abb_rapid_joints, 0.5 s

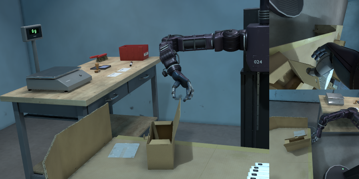R joints 69 87 -74 108 -68 52 65, 459 -332 207, 71 -5 -71, -25 91 -32, 34, tips 13 16 104, 18 62 105, 3 62 105, -10 79 102, -21 68 91. Torso joints 611. Camera 1845 77 640, -88 -40 -26, -39 92 -8
MoveAbsJ [69.3,87.0,-74.3,107.6,-67.5,51.5,65.0], vmax, fine, tool0;
g_MoveTo 33.5;
Set_thumb [12.7,16.0,104.2];
Set_index [17.8,61.9,105.3];
Set_middle [3.3,62.4,105.3];
Set_ring [-10.4,79.1,102.0];
Set_little [-20.7,67.9,90.8];
Set_torso [611.0];

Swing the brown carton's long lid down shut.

MoveAbsJ [67.4,81.7,-75.2,101.0,-67.9,49.9,62.1], vmax, fine, tool0;
g_MoveTo 33.3;
Set_thumb [12.5,16.1,104.0];
Set_index [17.9,62.5,105.6];
Set_middle [3.3,62.7,105.3];
Set_ring [-10.3,79.0,102.1];
Set_little [-22.0,75.9,90.9];
